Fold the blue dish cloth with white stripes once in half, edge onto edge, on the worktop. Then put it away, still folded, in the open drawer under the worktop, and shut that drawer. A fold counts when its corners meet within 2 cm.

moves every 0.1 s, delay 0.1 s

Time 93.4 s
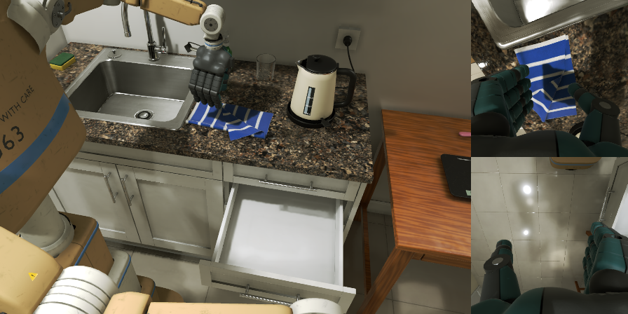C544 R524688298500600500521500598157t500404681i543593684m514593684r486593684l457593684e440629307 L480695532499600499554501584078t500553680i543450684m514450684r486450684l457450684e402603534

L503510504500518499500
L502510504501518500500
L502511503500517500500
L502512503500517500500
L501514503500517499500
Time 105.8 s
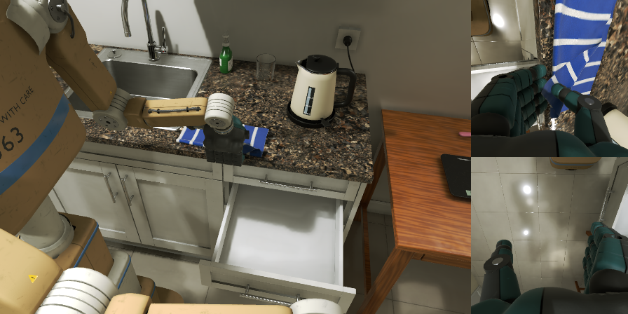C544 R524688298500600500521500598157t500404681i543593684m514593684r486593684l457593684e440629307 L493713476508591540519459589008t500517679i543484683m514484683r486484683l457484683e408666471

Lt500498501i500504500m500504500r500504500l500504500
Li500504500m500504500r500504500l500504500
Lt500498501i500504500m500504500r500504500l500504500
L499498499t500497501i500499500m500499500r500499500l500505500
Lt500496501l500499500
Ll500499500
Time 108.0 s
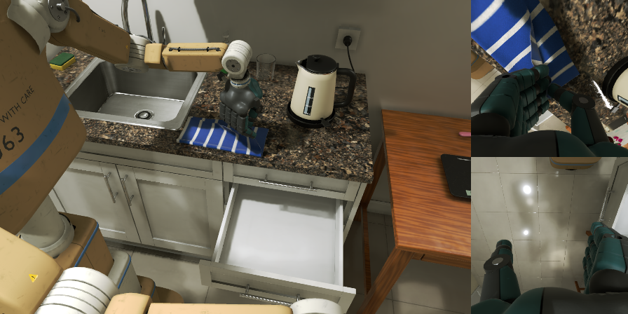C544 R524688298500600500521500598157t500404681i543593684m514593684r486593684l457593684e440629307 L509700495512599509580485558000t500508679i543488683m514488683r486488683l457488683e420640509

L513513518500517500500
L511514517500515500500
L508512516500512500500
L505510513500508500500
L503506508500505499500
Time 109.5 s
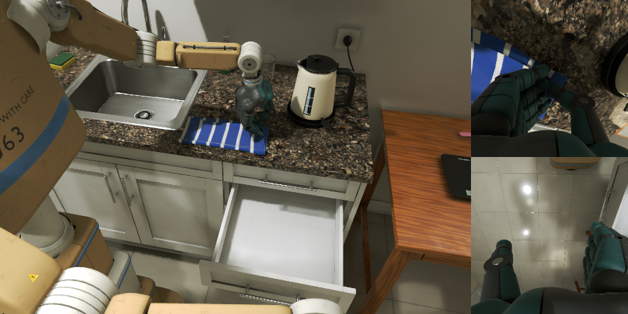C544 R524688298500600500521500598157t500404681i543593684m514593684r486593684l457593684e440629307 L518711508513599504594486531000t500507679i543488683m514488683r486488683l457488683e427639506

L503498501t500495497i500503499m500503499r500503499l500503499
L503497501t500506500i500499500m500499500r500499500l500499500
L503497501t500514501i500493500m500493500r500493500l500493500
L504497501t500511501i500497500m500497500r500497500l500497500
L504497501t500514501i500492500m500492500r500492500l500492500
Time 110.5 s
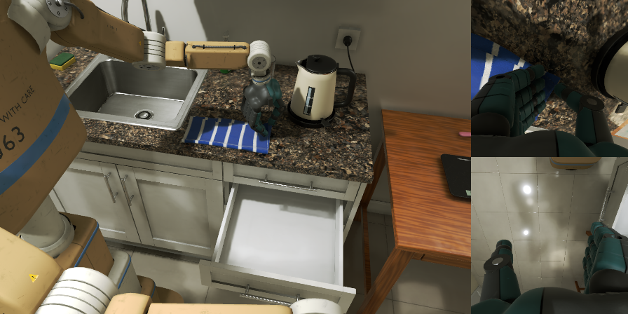C544 R524688298500600500521500598157t500404681i543593684m514593684r486593684l457593684e440629307 L526711510513599504594486531019t500524680i543479683m514479683r486479683l457479683e435637503

L508495503
L505491502
L501485500
L496477498
L490470497
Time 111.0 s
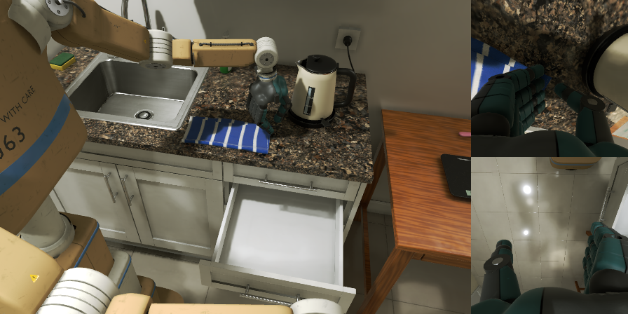C544 R524688298500600500521500598157t500404681i543593684m514593684r486593684l457593684e440629307 L529707511513599504594486531020t500525680i543479683m514479683r486479683l457479683e437635504

L484469496500498500500t500505500i500494500m500494500r500494500l500494500
L477472496499493501500t500511500i500488500m500488500r500488500l500488500
L473478496498488501500t500516500i500484500m500484500r500484500l500484500
L473484498498485501500t500513500
L474489499498483502500
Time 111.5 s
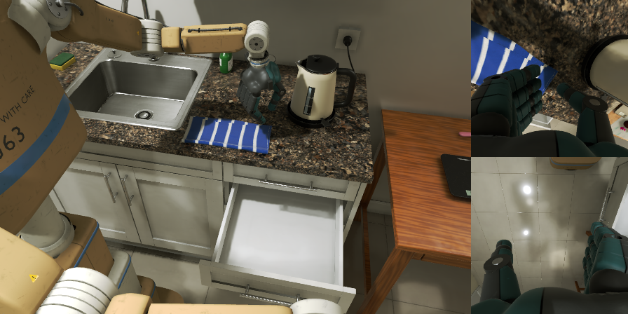C544 R523688298500600500521500598157t500404681i543593684m514593684r486593684l457593684e440629307 L520693510513599505590486542041t500534680i543467683m514467683r486467683l457467683e427630514

L477492500498482502500
L479493500497482502500
L479494500497482502500
L479494500498482502500
L479495500498482502500
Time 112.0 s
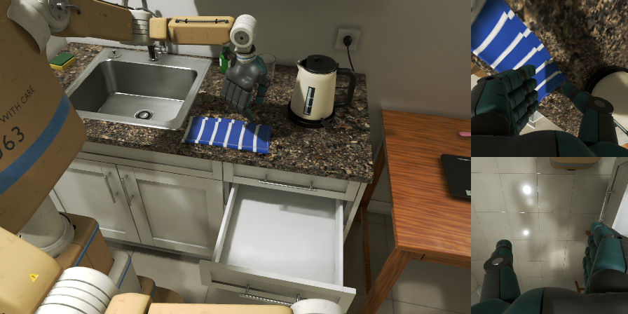C544 R524688298500600500521500598157t500404681i543593684m514593684r486593684l457593684e440629307 L508690510508600505571491570052t500540680i543462683m514462683r486462683l457462683e420625520

L480496501498482502500
L481496501498482501500
L482496500498483501500
L481496501498483502500
L481497501498482502500
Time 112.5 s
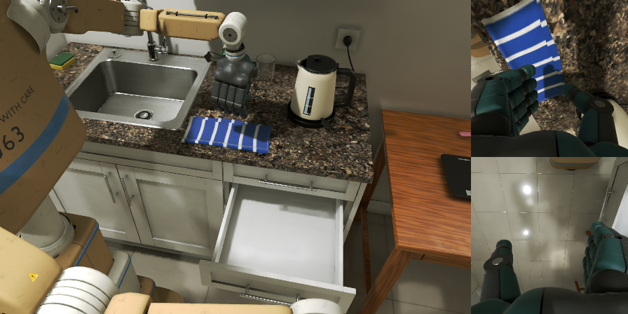C544 R523688298500600500521500598157t500404681i543593684m514593684r486593684l457593684e440629307 L499689510505600504544495589052t500541680i543462683m514462683r486462683l457462683e414620526

L481497501498482501500
L481497501498483501500
L481497501498483502500
L481497501498483502500
L482497501498483501500
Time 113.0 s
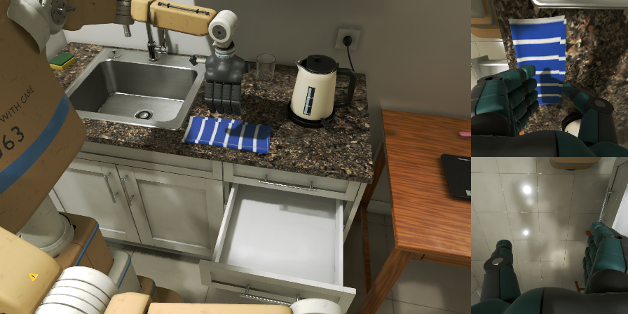C544 R523688298500600500521500598157t500404681i543593684m514593684r486593684l457593684e440629307 L489688511501600501512498599052t500541680i543462683m514462683r486462683l457462683e407612530

L485497501499486501500
L491498501499493501500
L496498500
hold
hold
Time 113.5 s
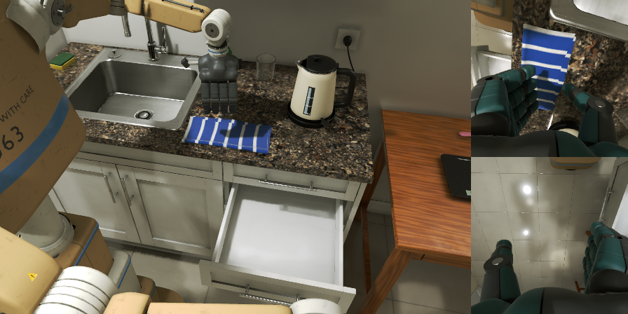C544 R523688298500600500521500598157t500404681i543593684m514593684r486593684l457593684e440629307 L485688511500600500496500600052t500541680i543462683m514462683r486462683l457462683e405608532

hold
hold
L498497500
hold
L498497500
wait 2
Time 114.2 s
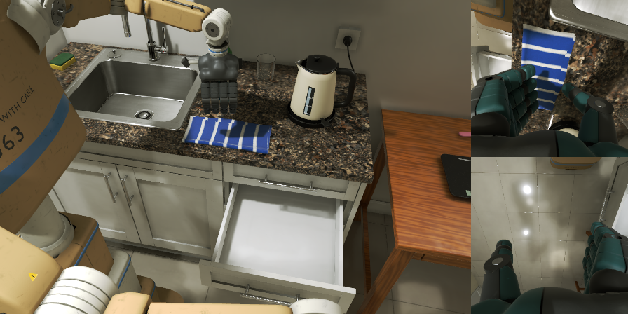C544 R524688298500600500521500598157t500404681i543593684m514593684r486593684l457593684e440629307 L485688511500600500497500600052t500541680i543462683m514462683r486462683l457462683e405608532

L494501499500492500500
L491505499500485500500
L490506499500482500500
L490506499500482500500
L490506498500482500500
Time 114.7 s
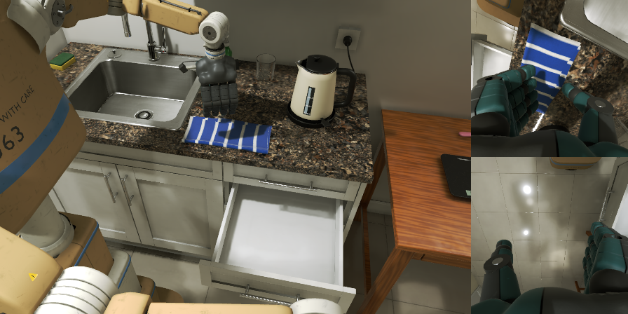C544 R523688298500600500521500598157t500404681i543593684m514593684r486593684l457593684e440629307 L482691511500600500472500596052t500541680i543462683m514462683r486462683l457462683e403608533

L490507498500482500500
L490507499500482500500
L491506499500483500500
L491506499500483500500
L491507499500482500500
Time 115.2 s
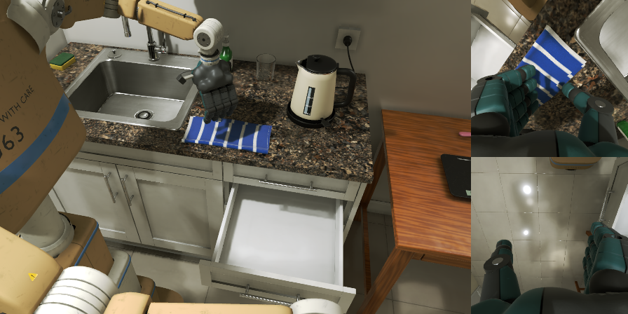C544 R524688298500600500521500598157t500404681i543593684m514593684r486593684l457593684e440629307 L477696511500600500442500582052t500541680i543462683m514462683r486462683l457462683e399610532

L491507499500482500500
L491507499500483500500
L490508499501483500500
L490508499500483500500
L491509499500482500500
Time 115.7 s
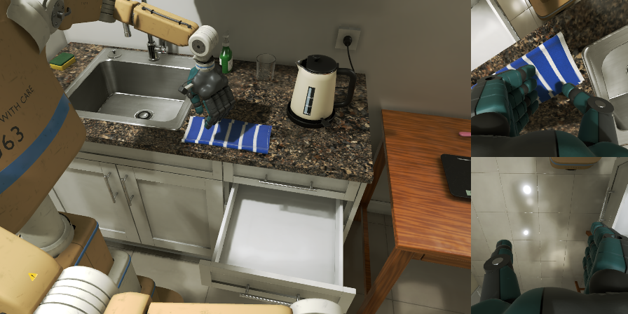C544 R524688298500600500521500598157t500404681i543593684m514593684r486593684l457593684e440629307 L473701510500600500419500558052t500541680i543462683m514462683r486462683l457462683e396613532

L491509499500482500500
L491511498500482500500
L491512499500483499500
L491514499500484499500
L491515499500485500500
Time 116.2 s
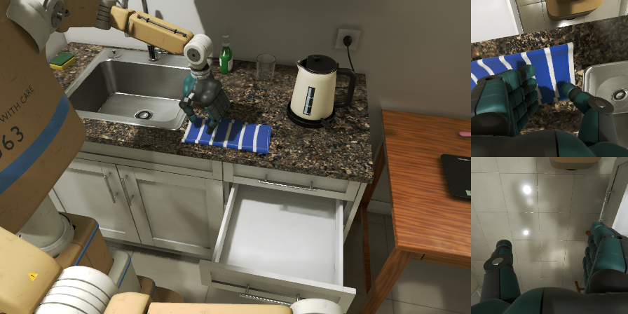C544 R524688298500600500521500598157t500404681i543593684m514593684r486593684l457593684e440629307 L469709510500600500404500529052t500541680i543462683m514462683r486462683l457462683e392619529

L493514498500490500500
L496511499500495500500
L498505499501498500500
hold
Lt500496500i500504500m500504500r500504500l500504500
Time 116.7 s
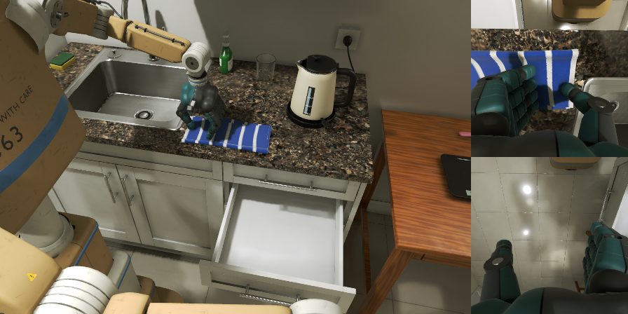C544 R523688298500600500521500598157t500404681i543593684m514593684r486593684l457593684e440628307 L468713510499600501402499518052t500540680i543462683m514462683r486462683l457462683e390624527

L498501500499500499500
Li500504500m500504500r500504500l500504500
Lt500496500i500504500m500504500r500504500l500504500
Lt500496500i500504500m500504500r500504500l500504500
Lt500496500i500504500m500504500r500504500l500504500
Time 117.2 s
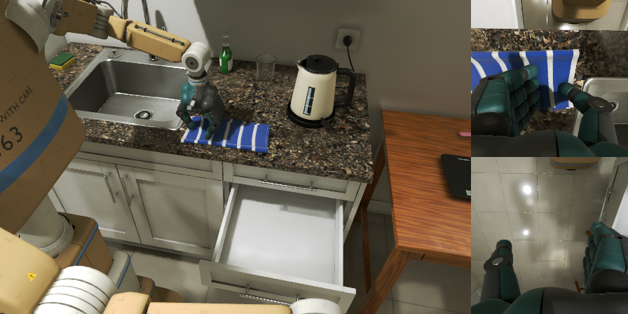C544 R523688298500600500521500598157t500404681i543593684m514593684r486593684l457593684e441628307 L467713510499600500402499518044t500538680i543468683m514468683r486468683l457468683e390624527

Lt500496500i500504500m500504500r500504500l500504500
Lt500496500i500504500m500504500r500504500l500504500
Lt500496500i500504500m500504500r500504500l500504500
Lt500496500i500504500m500504500r500504500l500504500
Li500504501m500504501r500504501l500504501
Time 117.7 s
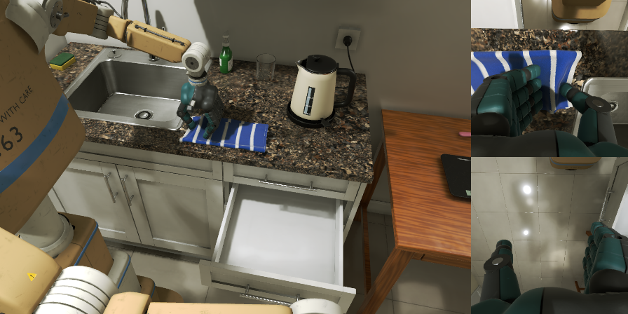C544 R523688298500600500521500598157t500404681i543593684m514593684r486593684l457593684e441628307 L467713510499600500402499518036t500535680i543473683m514473683r486473683l457473683e390624527

Lt500496501i500504501m500504501r500504501l500504501
Li500504500m500504500r500504500l500504500
Lt500496500i500505500m500505500r500505500l500505500
L499502499t500495500i500505500m500505500r500505500l500505500
Lt500495500i500505500m500505500r500505500l500505500
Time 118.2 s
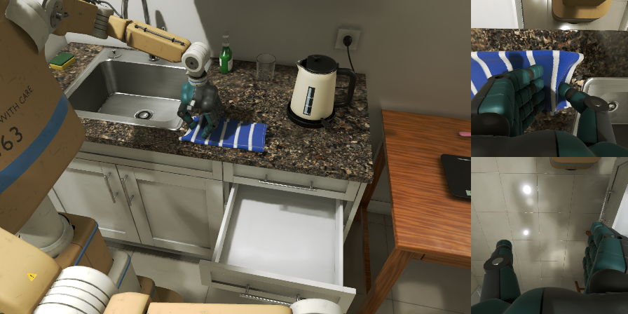C544 R523688298500600500521500598157t500404681i543593684m514593684r486593684l457593684e441628307 L467713510499600500402499518026t500531680i543479683m514479683r486479683l457479683e390624527

Li500505500m500505500r500505500l500505500
Lt500496500i500505500m500505500r500505500l500505500
Lt500496500i500505500m500505500r500505500l500505500
Lt500496500i500505500m500505500r500505500l500505500
Lt500496500i500505500m500505500r500505500l500505500
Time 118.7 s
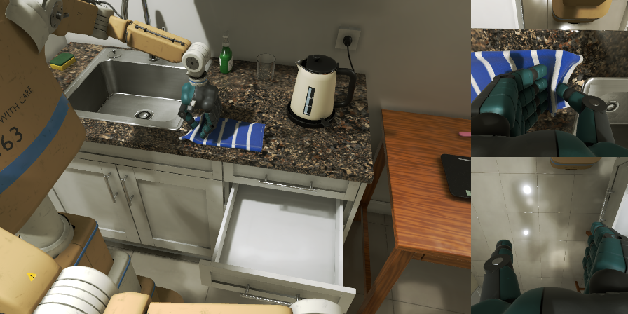C544 R523688298500600500521500598157t500404681i543593684m514593684r486593684l457593684e441628307 L468713510499600500402499518014t500527680i543486683m514486683r486486683l457486683e390624527

Li500505500m500505500r500505500l500505500
Lt500496501i500505500m500505500r500505500l500505500
Li500505500m500505500r500505500l500505500
Lt500497501i500505500m500505500r500505500l500505500
Lt500496500i500505500m500505500r500505500l500505500
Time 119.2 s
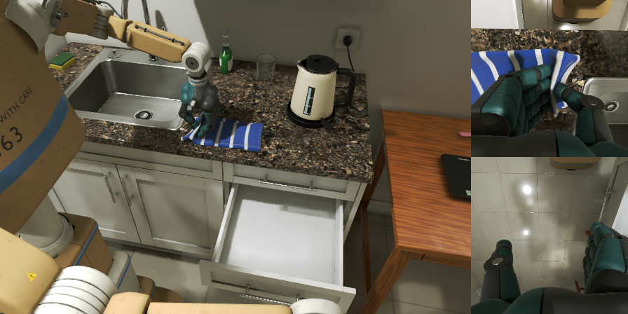C544 R523688298500600500521500598157t500404681i543593684m514593684r486593684l457593684e441628307 L467713510499600500402499518003t500523680i543493683m514493683r486493683l457493683e390624527

Lt500498500i500501500m500501500r500501500l500501500
Lt500490496i500503498m500503498r500503498l500503498
Lt500484494i500506497m500506497r500506497l500506497
Lt500482493i500507497m500507497r500507497l500507497
hold
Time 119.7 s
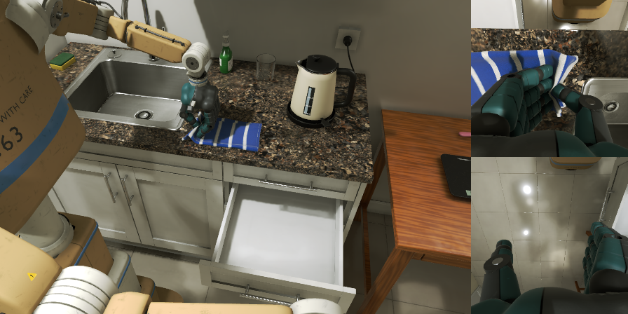C544 R523688298500600500521500598157t500404681i543593684m514593684r486593684l457593684e441628307 L468713510499600500402499518000t500518679i543497683m514496683r486496683l457497683e390624527

hold
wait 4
L502492499500500499500
L507482498499500498500
L512470497499500497500
L515463496500500497500
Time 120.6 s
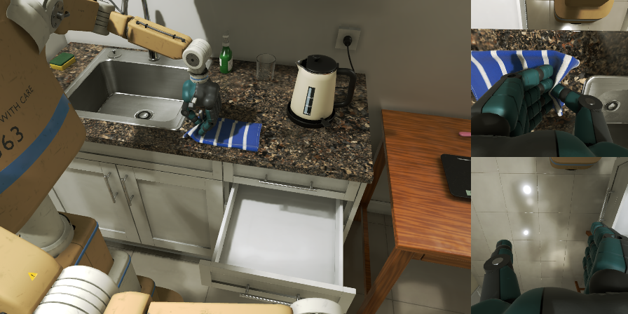C544 R524688298500600500521500598157t500404681i543593684m514593684r486593684l457593684e440628307 L471707509502600499402502518000t500518679i543496683m514496683r486496683l457496683e392618530

L518458495500501496500
L521455494499501496500
L522454495499500496500
L523454495499500496500
L524455496499500496500
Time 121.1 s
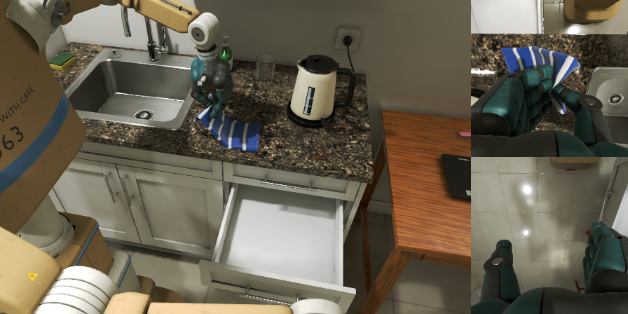C544 R524688298500600500521500598157t500404681i543593684m514593684r486593684l457593684e440628307 L482687507508600499402508518000t500518679i543496683m514496683r486496683l457496683e400601535

L525455495499500495500
L525456495499500495500
L525456494499500495500
L526457493499500495500
L526459491499500495500
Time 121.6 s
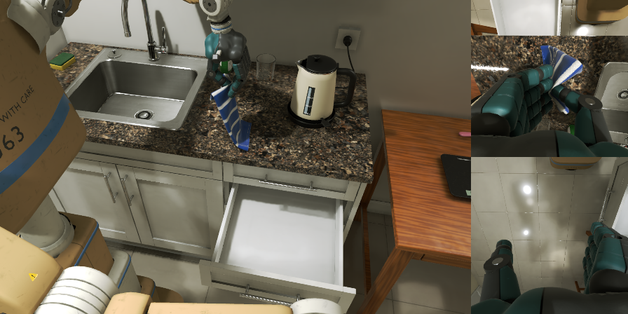C544 R524688298500600500521500598157t500404681i543593684m514593684r486593684l457593684e440629307 L499662504517598497403517518000t500518679i543496683m514496683r486496683l457496683e411580535

L526462486499500495500
L527465480499500494500
L527471473499501494500
L526477466499501494500
L523485459499500495500
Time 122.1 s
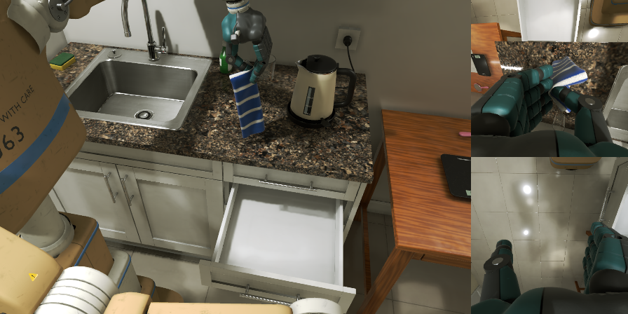C544 R524688298500600500521500598157t500404681i543593684m514593684r486593684l457593684e440629307 L515646492526596495405527518000t500518679i543496683m514496683r486496683l457496683e423594531

L521491455499500495500
L518497452499501495500
L515502451500501496500
L513506451500500497500
L512509452500500497500
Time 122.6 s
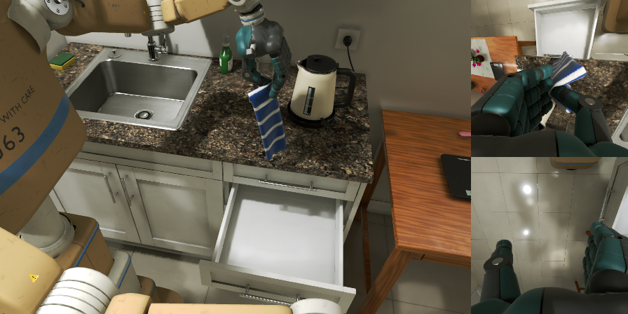C544 R524688298500600500521500598157t500404681i543593684m514593684r486593684l457593684e440629307 L526645467533594493408533518000t500518679i543496683m514496683r486496683l457496683e442622510

L513513453500501497500
L514516455499501497500
L516519458499500497500
L518523461500500497500
L520526463
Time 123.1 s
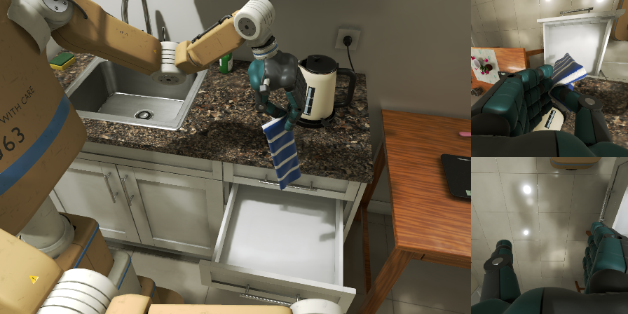C544 R524688298500600500521500598157t500404681i543593684m514593684r486593684l457593684e440629307 L535656444537593492409538518000t500518679i543496683m514496683r486496683l457496683e450640481

L521529466500500498500
L523531470
L523534474500500498500
L524535478
L524536481499500497500
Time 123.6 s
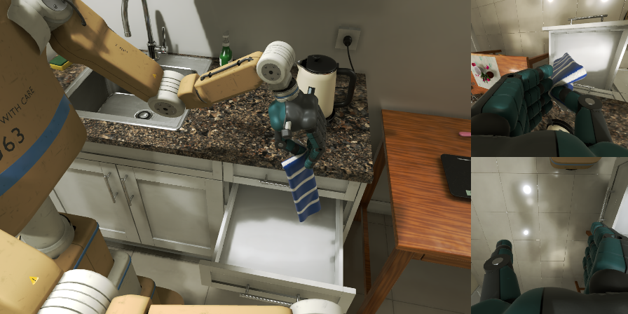C544 R524688298500600500521500598157t500404681i543593684m514593684r486593684l457593684e440629307 L548673428538592492410538519000t500518679i543496683m514496683r486496683l457496683e452646459

L522535485
L520532488
L517525492
L512519496
L506510499
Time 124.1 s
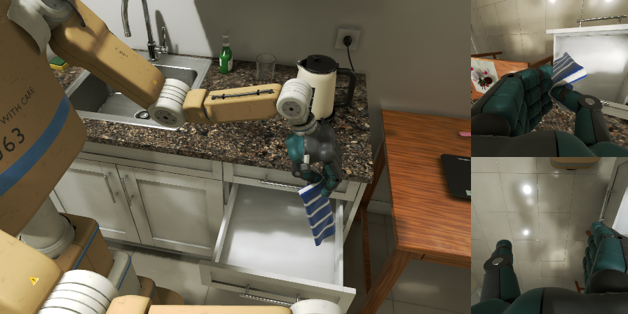C544 R524688298500600500521500598157t500404681i543593684m514593684r486593684l457593684e440630307 L558690421539592492410540519000t500518679i543496683m514496683r486496683l457496683e454645451

hold
L498499502500500499500
L498498502
hold
hold
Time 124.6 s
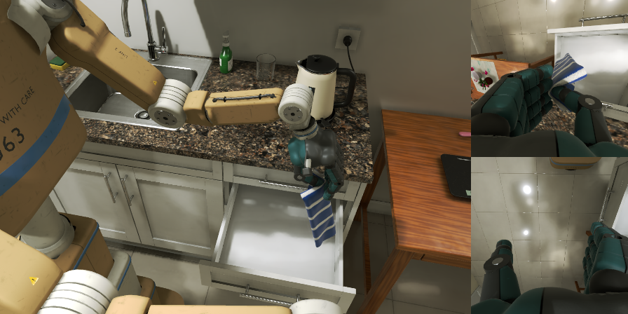C544 R523688298500600500521500598157t500404681i543593684m514593684r486593684l457593684e440629307 L559691421540591492411541519000t500518679i543496683m514496683r486496683l457496683e454645451

L499499501
L500499501
hold
hold
hold
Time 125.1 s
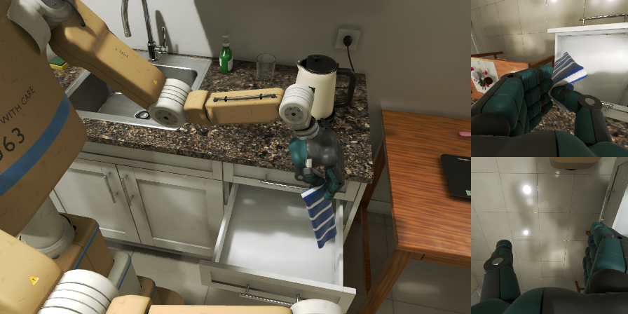C544 R524688298500600500521500598157t500404681i543593684m514593684r486593684l457593684e440629307 L559691422540591492411541519000t500518679i543496683m514496683r486496683l457496683e454645451

hold
hold
hold
hold
hold
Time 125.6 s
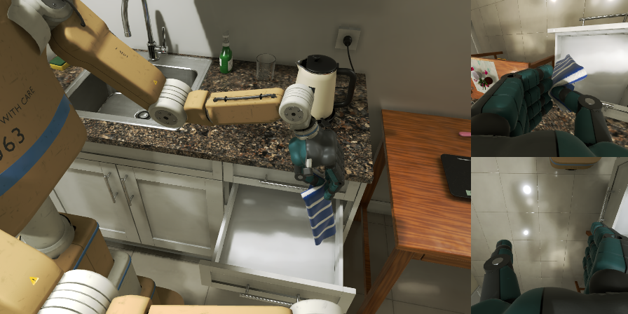C544 R524688298500600500521500598157t500404681i543593684m514593684r486593684l457593684e440629307 L559691422540591492411541519000t500518679i543496683m514496683r486496683l457496683e454645451

hold
hold
hold
hold
hold
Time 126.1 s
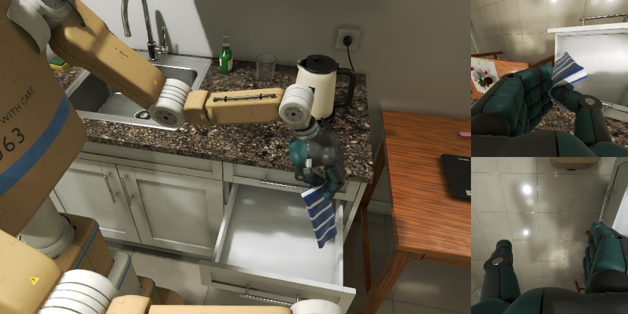C544 R524688298500600500521500598157t500404681i543593684m514593684r486593684l457593684e440629307 L559691422540591492411541519000t500518679i543496683m514496683r486496683l457496683e454645451

hold
hold
hold
hold
hold
hold
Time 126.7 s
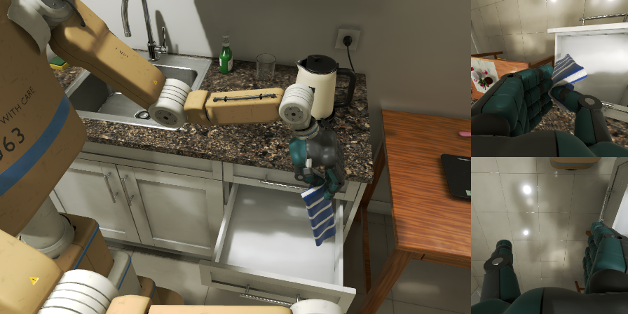C544 R524688298500600500521500598157t500404681i543593684m514593684r486593684l457593684e440629307 L559691422540591492411541519000t500518679i543496683m514496683r486496683l457496683e454645451

hold
hold
hold
hold
hold
hold
